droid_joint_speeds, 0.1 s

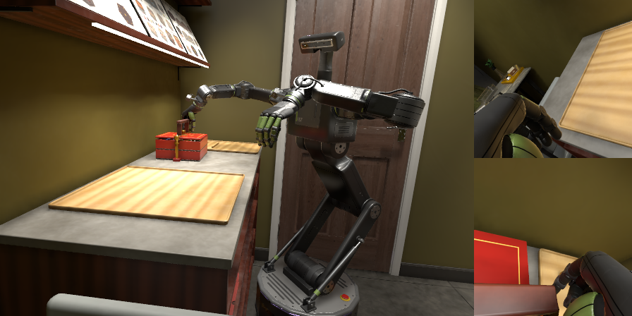R joints 119 74 -121 98 60 -83 88, 477 -520 986, 0 0 -100, 45 -90 0, 23, tips 15 21 124, 15 74 126, 7 43 74, -10 40 66, -21 39 59. L joints 88 67 -76 123 50 -82 68, 503 294 1048, 20 5 -98, -95 -23 -21, 24, tips 15 -27 124, 21 -66 125, 4 -67 126, -12 -66 122, -27 -69 109. Torso joints 405. Base. Camera 1006 1049 1196, -46 -86 -22, -89 46 4

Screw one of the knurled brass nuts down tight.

[0.00, 0.00, 0.00, 0.00, 0.00, 0.00, 0.00, 0.80, 0.000, 0.025, 0.000, 0.000, -0.030, 0.000, 0.000, 0.000, 0.000, 0.000, 0.000, 0.000, 0.000, 0.000, 0.000, 0.00, 0.00, 0.00, 0.00, 0.00, 0.00, 0.00, 0.74, 0.000, 0.000, 0.000, 0.000, 0.000, 0.000, 0.000, 0.000, 0.000, 0.000, 0.000, 0.000, 0.000, 0.000, 0.000, 0.000, 0.000, 0.000, 0.00]
